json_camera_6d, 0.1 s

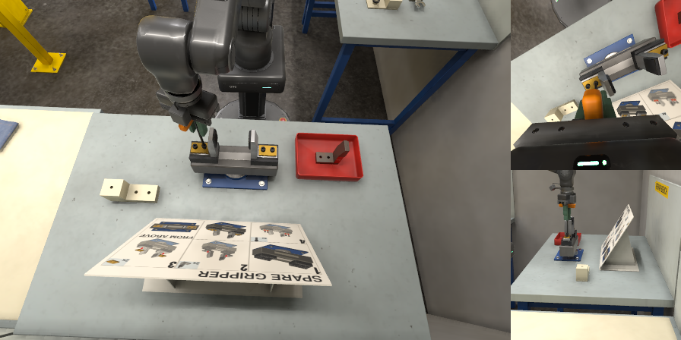R -135 -98 574, -2 39 92, 92 36 -14, 17. Camera 719, 2 -39 -92
{"arm": {"position": [-0.135, -0.098, 0.574], "rotation": [0.388, -0.844, 0.370, 0.922, 0.363, -0.137], "gripper": 0.017}}

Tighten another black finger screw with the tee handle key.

{"arm": {"position": [-0.135, -0.098, 0.575], "rotation": [0.578, -0.746, 0.331, 0.816, 0.538, -0.212], "gripper": 0.000}}
